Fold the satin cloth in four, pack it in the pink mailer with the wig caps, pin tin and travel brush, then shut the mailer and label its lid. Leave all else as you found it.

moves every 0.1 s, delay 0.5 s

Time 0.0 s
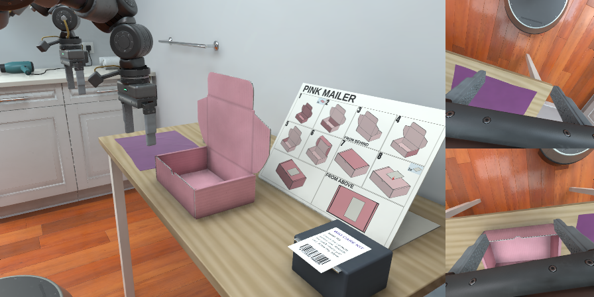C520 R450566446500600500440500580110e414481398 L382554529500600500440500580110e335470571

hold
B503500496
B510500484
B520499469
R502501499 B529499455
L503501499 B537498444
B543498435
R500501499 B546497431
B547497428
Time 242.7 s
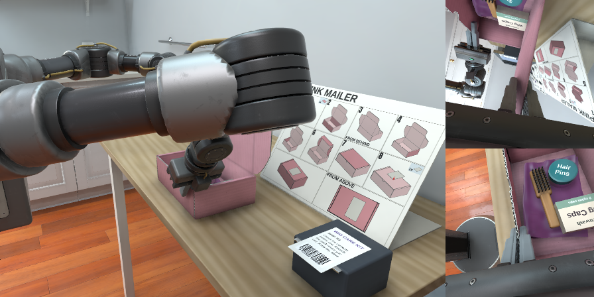C520 R477597436470579554587500550003e510518342 L495563487547537420586500550011e395532546

R504487493e497488491
R507478486
R512470479
R516467474500500500493
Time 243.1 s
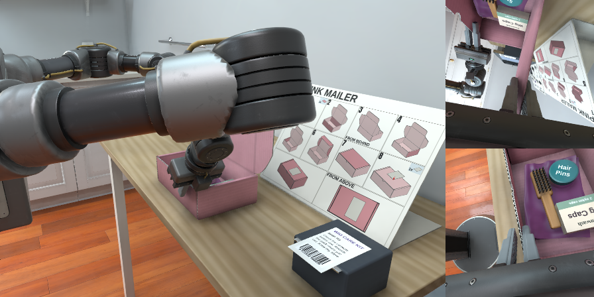C520 R477597436469579553586500550019e510518342 L495563487547537420586500550008e395532546

R523468474502500502500
R531472476504499503500
R541475477505499503500
R546478480506500503494e490500474
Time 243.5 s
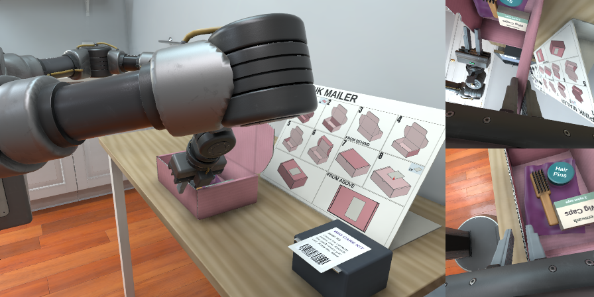C520 R479592433469579553587500550022e509514338 L495563488547537420586501550008e395531546

R546480486506500504500
R543483493505500503497
R540487503
R537491510
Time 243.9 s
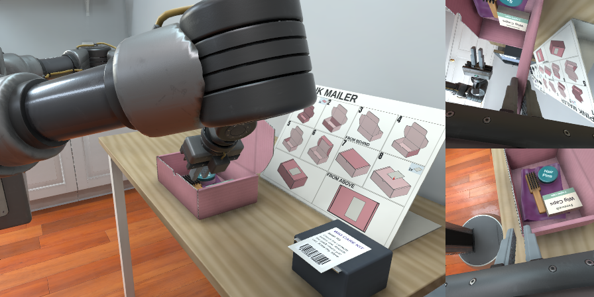C520 R490578422467576556586500550015e504510319 L495563488547537420586500550008e395532547

R536493514
R537494516
R534496518
R529497520500500500500
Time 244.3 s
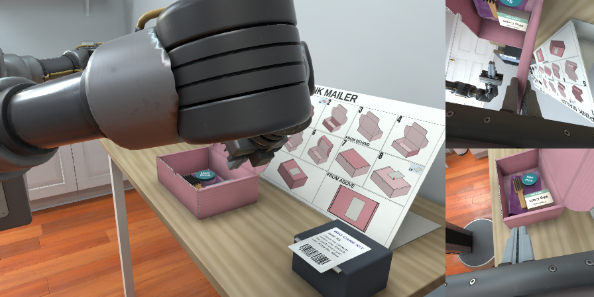C520 R506570417464570562586500551000e502510315 L495563487547537420586500551008e395532547

R524498522
R519499523
R513500522
R507500521
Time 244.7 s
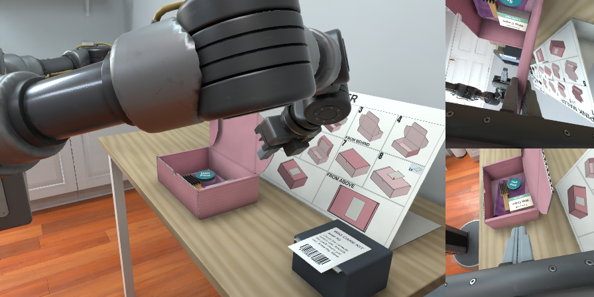C520 R522567421464570562586500550000e505508326 L495563487547537420586500551008e395532546

R500500518
R496500516
R492501516
R491502515
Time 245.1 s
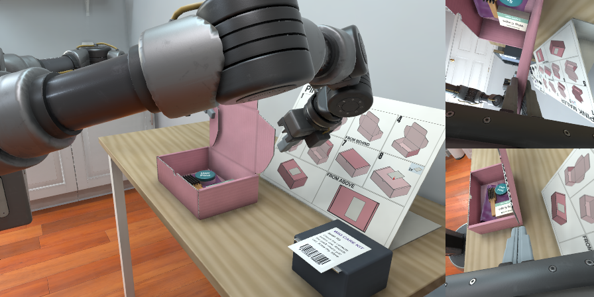C520 R533566432463570562586500551000e508508343 L495563487547537420586501551008e395532546

R494501510
hold
hold
R499500499 L500500500501500500497
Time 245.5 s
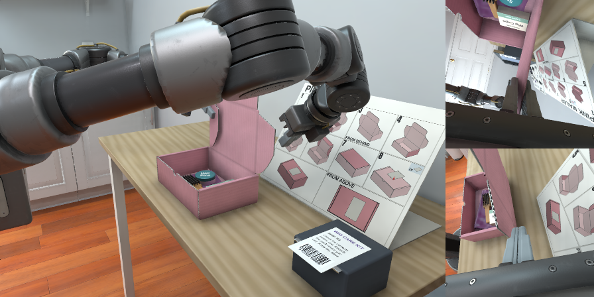C520 R533566439464570562586500551000e508509349 L495563487547537420586500551008e395532546

R496500496
R492499493500499500500
R490499492
R490500492500499500500
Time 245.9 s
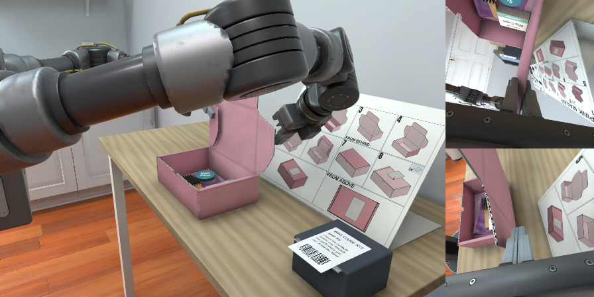C520 R531567443464570562586500551000e509509350 L495563487547537420586500551008e395532546

R490501492
R489500493 L500500500500499500500
R490500493
R490500494
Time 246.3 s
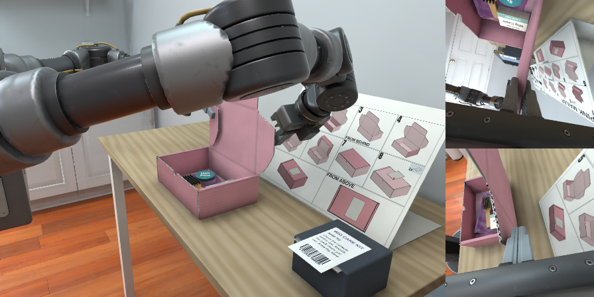C520 R529566441463570562586500551000e508509346 L495563487547537420586500550008e395531546

R489500496
R487499498
R486499501
R487499504
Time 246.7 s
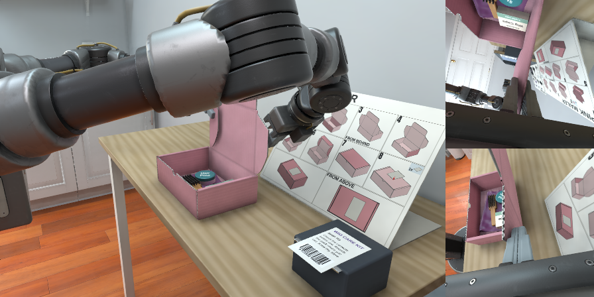C520 R526567438463570561586500551000e508509342 L495563487546537420587500550008e395531546

R488499505 L502500502
R489499506
R490500506
R490500506
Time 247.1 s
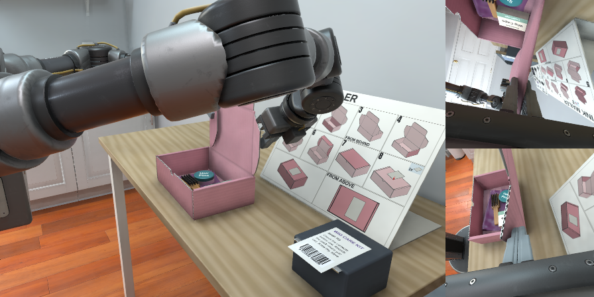C520 R521567436464570562586500551000e508509339 L495563487545537419588500548008e396531546

R490500506
R489500506
R489500507
R490500506
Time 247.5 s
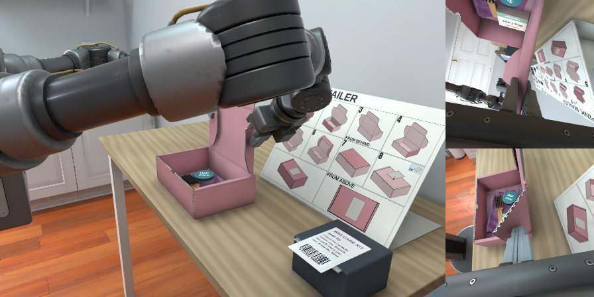C520 R517567438464570561586500551000e508509338 L495563487545537419587501549008e395531546

R493500504
hold
hold
hold
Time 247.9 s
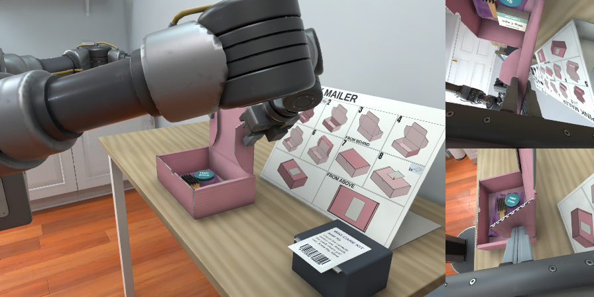C520 R513567441464570561586500551000e508509339 L495563487545537419587500549008e395531546

R497501500 L499500498502498497500
R495502499e499498498 L496500496503498494500
R492504497 L492500494505498491500
R489506495 L490501493506498489500e484497507
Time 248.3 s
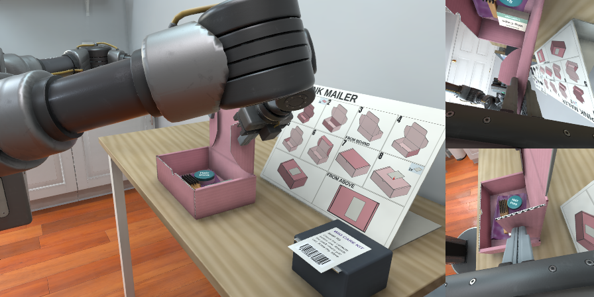C520 R511567442464570561586500551000e508509339 L495563488546537419587500549008e395531546

R488508494 L488502493508499487500e482499509
R488509494 L487503493508499486500e482503508
R489510495 L487504493508499485500
R490511496 L487506492509500485500
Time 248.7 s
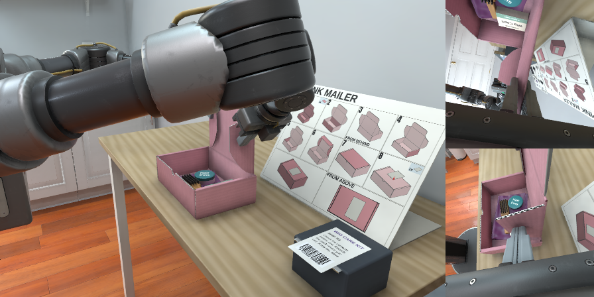C520 R510567441463570561586500551000e508509338 L494563487547537420587496550008e393532547

R490511495 L487507492509500485500
R491511495 L488508492508500485500
R492511496 L488509492508500485500
R493511497 L489510492508500485500
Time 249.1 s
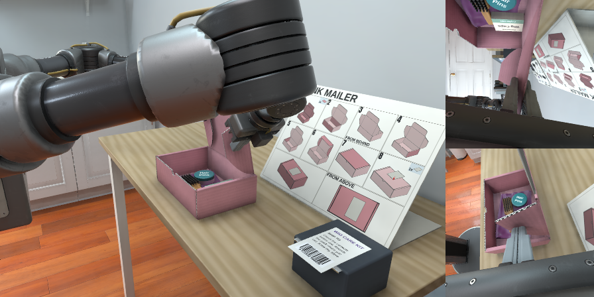C520 R506570439463570561586500551000e508510335 L489563484555536425584476549008e387531550

R493512497 L490511493508501486500
R495510496500500500507 L491511494507501487500
R500501490 L491511495507500488500e492510502
R505491483500500500510 L491511495507500488500e493510501
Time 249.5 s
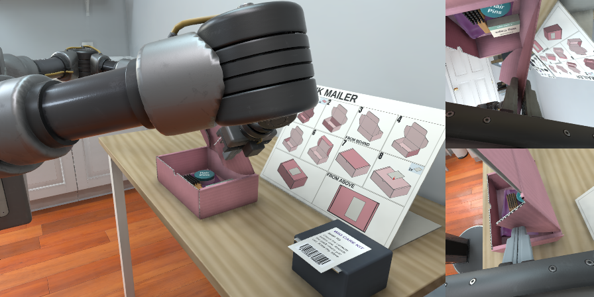C520 R501575436463570561586500552000e508513332 L483566481563532430574450544008e379535553

R503483481 L492511496507500488500e493512501
R499477483499500500518 L494511497506500489500
R494469488494500497500 L495509497504500492500
R491460492489500493521 L496507498503500494500
